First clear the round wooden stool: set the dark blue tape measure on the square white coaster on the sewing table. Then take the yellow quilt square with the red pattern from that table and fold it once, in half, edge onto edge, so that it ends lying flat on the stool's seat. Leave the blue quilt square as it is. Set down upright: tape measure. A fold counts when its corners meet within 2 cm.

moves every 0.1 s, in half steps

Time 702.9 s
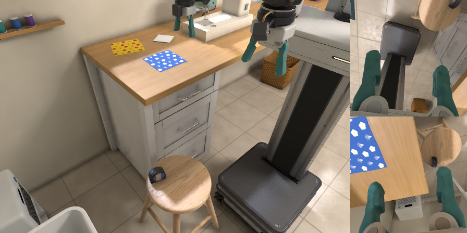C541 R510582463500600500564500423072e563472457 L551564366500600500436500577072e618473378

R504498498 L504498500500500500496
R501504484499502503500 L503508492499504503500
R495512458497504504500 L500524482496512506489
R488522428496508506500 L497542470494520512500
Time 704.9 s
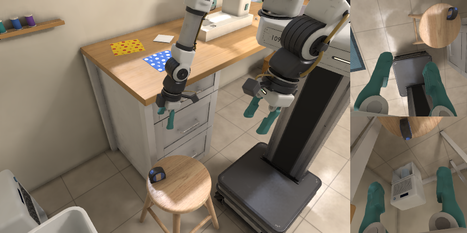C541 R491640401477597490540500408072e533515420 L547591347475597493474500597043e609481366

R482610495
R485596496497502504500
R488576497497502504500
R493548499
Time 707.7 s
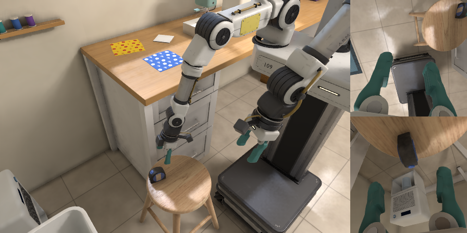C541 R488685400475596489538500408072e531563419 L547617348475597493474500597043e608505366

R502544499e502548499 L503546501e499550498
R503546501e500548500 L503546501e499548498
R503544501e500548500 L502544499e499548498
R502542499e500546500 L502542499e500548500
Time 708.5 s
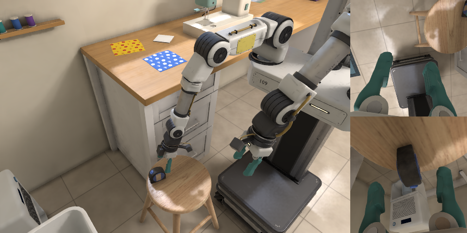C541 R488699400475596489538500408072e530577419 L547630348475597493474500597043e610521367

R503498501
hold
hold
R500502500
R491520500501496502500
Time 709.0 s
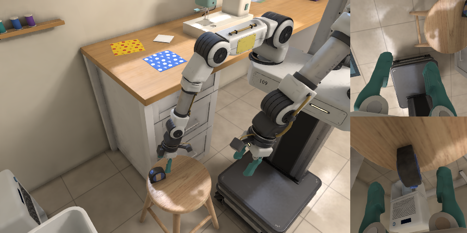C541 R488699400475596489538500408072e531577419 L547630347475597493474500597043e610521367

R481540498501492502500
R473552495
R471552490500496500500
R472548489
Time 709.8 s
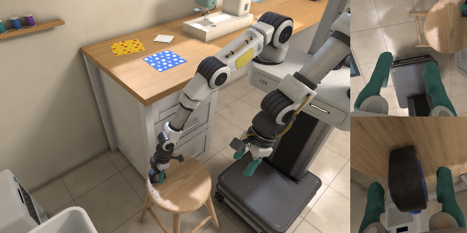C541 R480714398475596489542500409072e534599422 L547631348475597493474500597043e610521367

R503498501498500501460
R503498501500500500460
R503498501500500500460
R502498499
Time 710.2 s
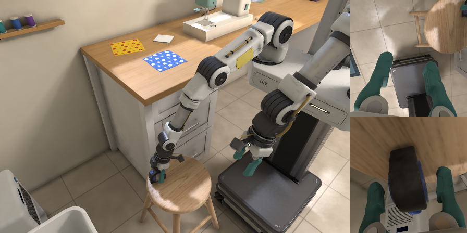C541 R480714398475596489542500409067e534599422 L547631348475597493474500597043e610521367

hold
R502498499500500500460
R501498502500500500467
hold
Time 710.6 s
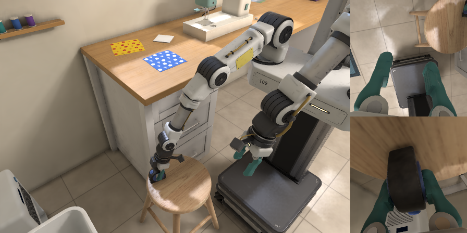C541 R480714398475596489542500409032e534599422 L547631347475597493474500597043e610521367

hold
hold
R502494499
R502480499
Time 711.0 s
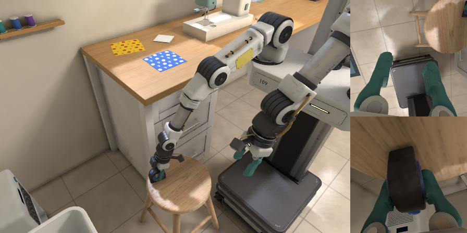C541 R480714398475596489542500409031e534599422 L547631347475597493474500597043e610521367

R502460499
R500440500
R500432500
R500436500
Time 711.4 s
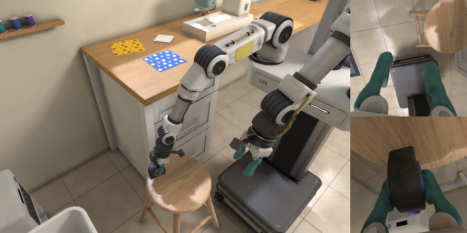C541 R480703398475596489542500409031e531588420 L547631348475597493474500597043e610521367

R500450500
R501470502
hold
hold
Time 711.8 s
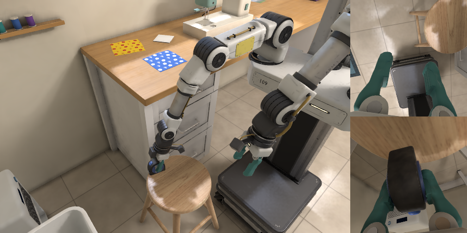C541 R480699398475596489542500409031e530581420 L547631348475597493474500597043e610521367

R502496499
R502496499
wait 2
R503488501e500492500 L503490501e497494499
R503474501e500478500 L503476501e497478499
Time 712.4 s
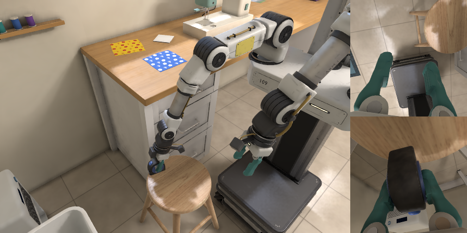C541 R480698398475596489542500409031e530581420 L547630348475597493474500597043e610521367

R500454500e500460500 L502458499e497462499
R502442499e501448497 L502444499e500452500
R502436499e499440498 L502438499e504448500
R503440501e499444498 L503440501e504450500
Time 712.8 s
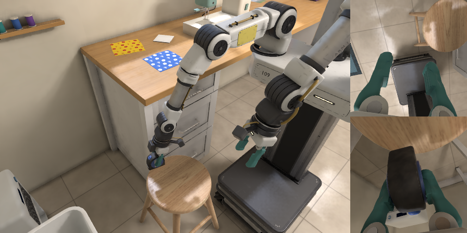C541 R480687398475596489542500409031e530571420 L547619347475597493474500597043e610512367

R503448501e500452500 L503450501e500454500
R501450502e500456500 L503454501e497456499
R500452500e502458499 L502456499e496456497
R500450500e502454499 L503452501e496456497
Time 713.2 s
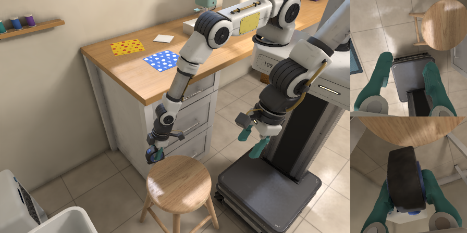C541 R480679398475596489542500409031e530562420 L547610347475597493474500597043e611503367

R502454499e502460499 L503456501e495456498
R503466501e502470499 L503468501e491464495
hold
hold
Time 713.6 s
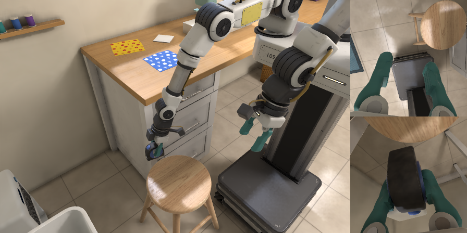C541 R480674398475596489542500409031e530556420 L547606348475597493474500597043e609496367

hold
hold
hold
R504464503500502500500
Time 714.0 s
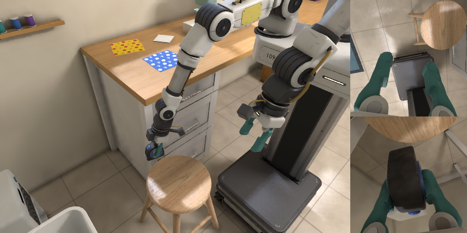C541 R480674398475596489542500409031e530556420 L547606348475597493474500597043e610496367

R503432505500506500500
R503398510500510500500
R502384513500512500500
R502374513500512500500
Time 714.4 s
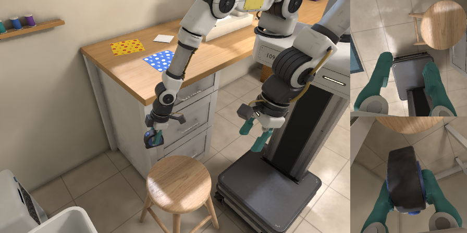C541 R480655400474596490536500407031e531540420 L547606348475597493474500597043e610496367

R502372513500512500500
R503372512500512500500
R502372514502514499500
R503374521502514499500
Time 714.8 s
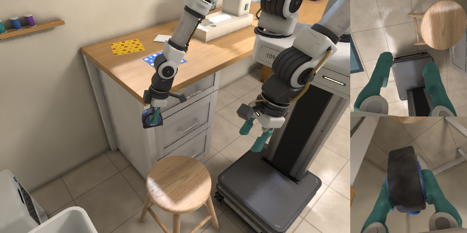C541 R480631402473596492528500404031e538520421 L547606348475597493474500597043e609496367

R502378532502514499500
R503394556500514500500
R502414583500516500500
R505444607500516500500
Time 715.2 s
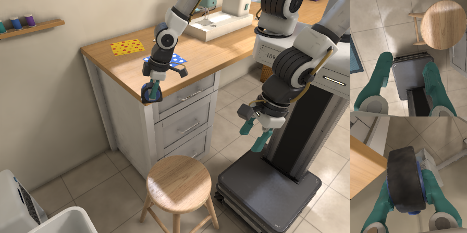C541 R481612414472596495519500402031e546505427 L547606347475597494474500597043e609496367

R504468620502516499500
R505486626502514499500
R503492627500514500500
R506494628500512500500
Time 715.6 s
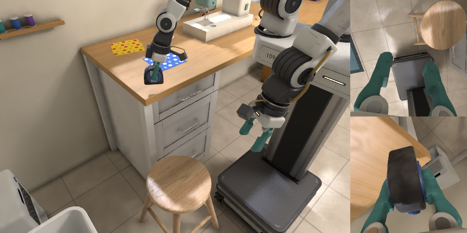C541 R481610438472596497509500400031e546500439 L547606348475597493474500597043e609496367

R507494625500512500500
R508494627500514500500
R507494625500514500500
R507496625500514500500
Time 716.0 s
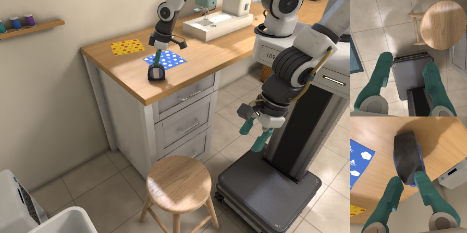C541 R482609462472596499501500400000e545498452 L547605348475597493474500597043e609496366

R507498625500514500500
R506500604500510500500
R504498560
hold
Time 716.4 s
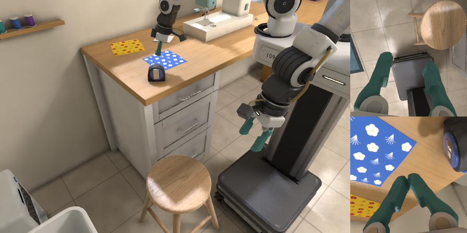C541 R483610479473596501495499400000e545499463 L547605348475597493474500597043e609496366

hold
R510486475500498500529
R517476452500494500540
R524472426500490500540
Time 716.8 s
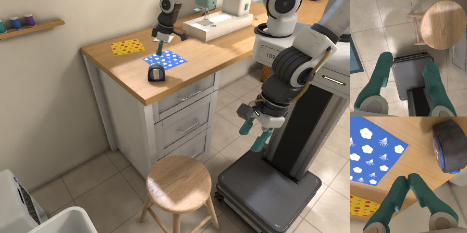C541 R484607473473596500498499400000e547497460 L547606348475597493474500597043e609496366

R527476414501488502540
R527484418500488500540
R522492436500492500540
R514498464500496500526
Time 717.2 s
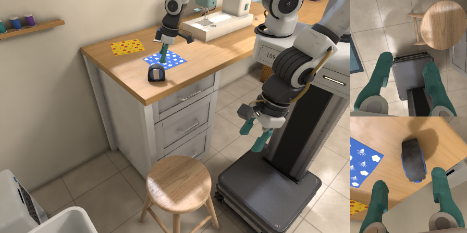C541 R489605459472596499504500400070e552493453 L547606347475597493474500597043e609496366

R506500486500498500500
hold
hold
hold
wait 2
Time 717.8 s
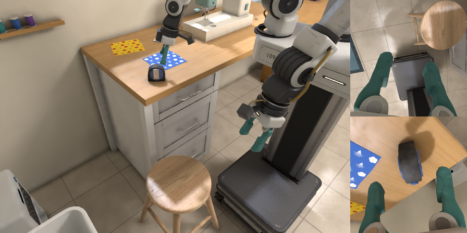C541 R489605458472596499505500400072e552493453 L547606348475597493474500597043e609496367

hold
R504496498
hold
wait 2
R495522498500504500500
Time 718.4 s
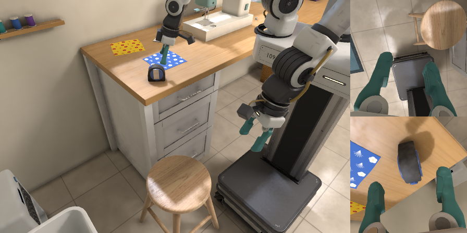C541 R489605458472596499505500400072e552493452 L547605348475597493474500597043e609496366

R487544495500506500500
R478558495500506500500
R474552497
R473548500
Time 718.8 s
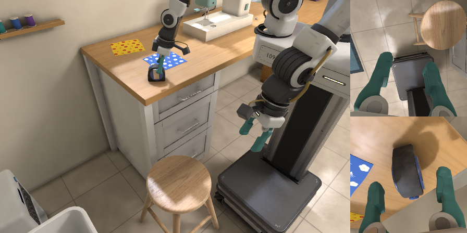C541 R484616457473596500502500400072e544500452 L547606348475597493474500597043e609496366

R475540499
R486526498
hold
hold
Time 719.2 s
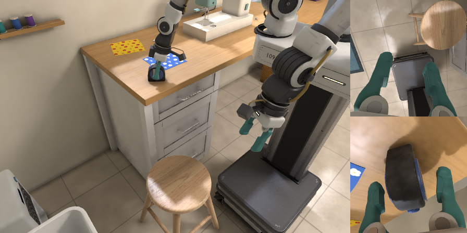C541 R481620457473596499502500400072e539505452 L547606348475597493474500597043e610496366

R503496501501500502460
R503498501500500500460
R503498501500500500460
R502498499
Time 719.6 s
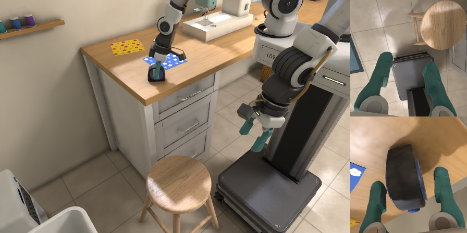C541 R481620457473596500502500400055e539505453 L547606348475597493474500597043e609496367

R502496499500500500460
R502496499500500500460
R503498501500500500490
R503498501501500502490
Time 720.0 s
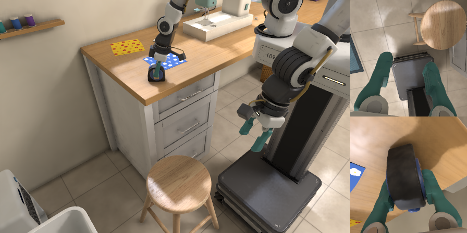C541 R481620457473596499502500400031e539505452 L547606348475597493474500597043e609496367

R503498501501500502490
hold
R503494501500500500500
R502472508
R503448521500502500500
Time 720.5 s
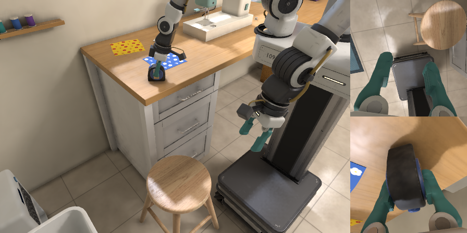C541 R481619457473596500501500400031e539504453 L547606348475597493474500597043e609496367

R505442551500508500500
R509452582500514500500
R508472609500520500500
R507488616500522500500
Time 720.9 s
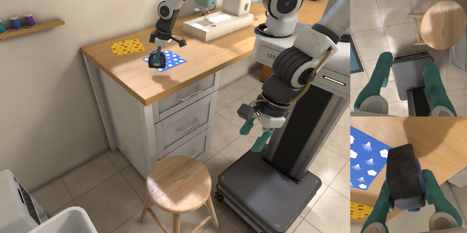C541 R482610471473596502494500400031e544499458 L547605348475597493474500597043e610496366

R507496616500522500500
R508496618501522502500
R510496617501520502500
R510496617501522502500
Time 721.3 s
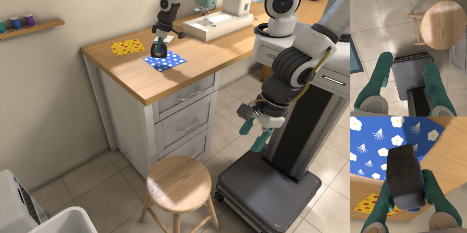C541 R483611494473596505479500402031e544501468 L547606348475597493474500597043e609496366

R509496616500522500500
R507494616500522500500
R509496616500520500500
R510496617503522501500
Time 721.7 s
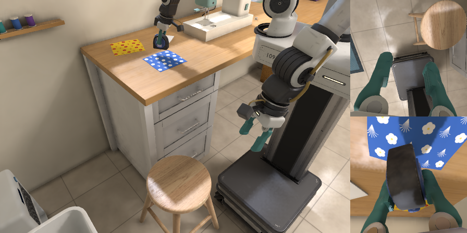C541 R484611516475596509466499406031e543506477 L547605348475597493474500597043e609496366

R510496617503522501500
R510494617501522502500
R509494616501520502500
R508496614501520502500
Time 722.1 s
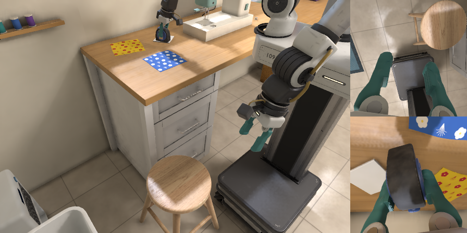C541 R486611539476596513453500412031e542514486 L547605348475597493474500597043e609496366

R508500614501520502500
R508504609501518502500
R507508588501512502500
R505512566
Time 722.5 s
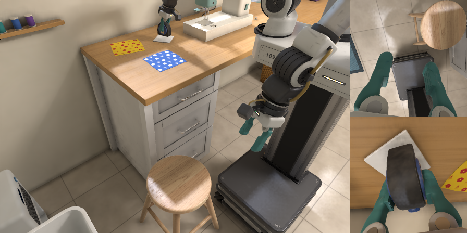C541 R487612559478596515443499418031e542526496 L547605348475597493474500597043e609496366

R504508536503502501500
hold
hold
hold
